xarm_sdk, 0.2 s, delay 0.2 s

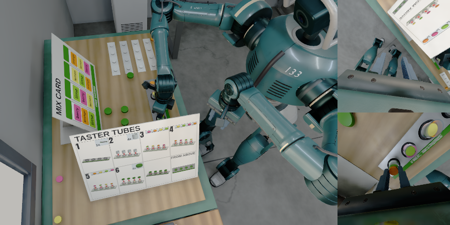R 422 -173 71, 0 0 -100, -79 -61 0, 23. L 324 30 244, 0 0 -100, 31 -95 0, 42. Base. Camera 721 231 945, -32 -39 -86, -85 52 9
right.set_servo_cartesian([421.9, -173.0, 71.4, -179.9, -0.1, -52.2])
right.set_gripper_position(181)
left.set_servo_cartesian([324.5, 29.6, 243.8, 180.0, -0.2, 18.2])
left.set_gripper_position(321)
base.move(0.0, 0.0, 0.0)

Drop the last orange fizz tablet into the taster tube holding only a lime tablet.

right.set_servo_cartesian([421.2, -172.4, 62.7, -179.9, -0.1, -52.1])
right.set_gripper_position(136)
left.set_servo_cartesian([324.6, 29.5, 243.6, 180.0, -0.2, 18.2])
